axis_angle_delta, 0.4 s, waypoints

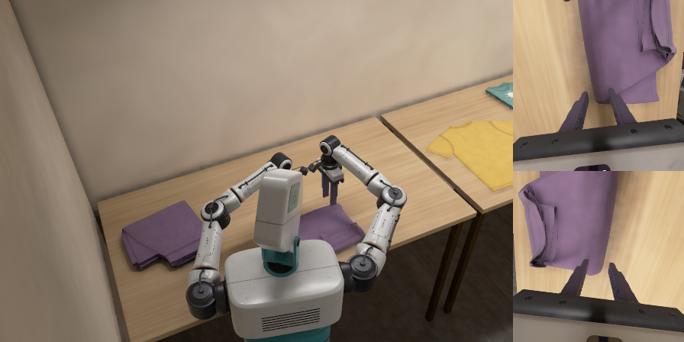R 536 -283 875, -5 -1 -100, 96 27 -5, 46. L 483 -96 874, -4 -4 -100, -96 -27 5, 46. Base. Camera -828 147 2278, 75 -8 -66, -16 -99 -6

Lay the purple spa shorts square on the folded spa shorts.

right position: 0.2 0.2 -3.0; rotation: -0.29 0.95 -0.13 3.1
left position: 0.4 0.0 -3.1; rotation: 0.04 1.00 -0.01 3.0
base: 0.0 0.0 0.0
